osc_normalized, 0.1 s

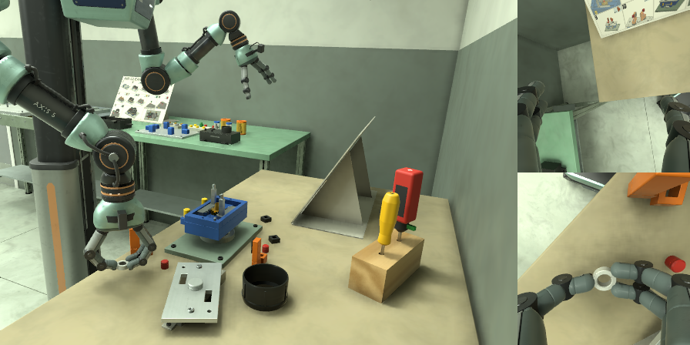R 127 -398 21, 0 0 -100, 93 35 0, 16, tips 0 -18 129, 12 15 130, -12 15 130. L 462 259 340, 47 0 -88, -62 -71 -33, 126, tips 0 75 145, 12 -74 147, -12 -74 147. Base. Camera 298 -1071 418, 12 95 -28, 99 -12 5

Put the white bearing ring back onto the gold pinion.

[0.070, 0.093, 0.102, 0.000, 0.000, 0.000, 0.99, 0.000, 0.000, 0.000, 0.000, 0.000, 0.000, 0.000, 0.000, 0.000, 0.000, 0.000, 0.000, 0.000, 0.000, 0.000, -1.00, 0.000, 0.000, 0.000, 0.000, 0.000, 0.000, 0.000, 0.000, 0.000, 0.000, 0.000, 0.000]
